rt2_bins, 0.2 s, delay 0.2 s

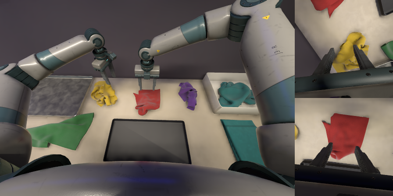R 566 17 154, 0 0 -100, -1 -100 0, 71. L 616 258 176, 0 0 -100, -95 30 0, 60. Base. Camera 128 3 680, 56 2 -83, 3 -100 0

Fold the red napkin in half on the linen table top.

0 148 137 108 130 128 130 133 132 140 124 128 128 148 135 128 128 128
